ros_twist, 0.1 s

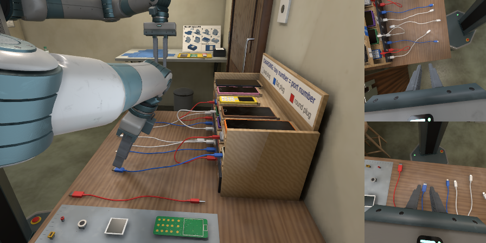R 445 -185 43, -40 13 -91, 31 95 0, 30. L 605 228 209, -5 -20 -98, -96 26 0, 24. Camera 524 -717 416, 16 88 -45, 98 -18 0

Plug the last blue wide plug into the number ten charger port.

right_twist: {linear: {x: -0.010, y: 0.003, z: -0.012}, angular: {x: 0.00, y: 0.00, z: 0.00}}
right_gripper: {position: 0.030}
left_twist: {linear: {x: 0.000, y: 0.000, z: 0.000}, angular: {x: 0.00, y: 0.00, z: 0.00}}
left_gripper: {position: 0.024}
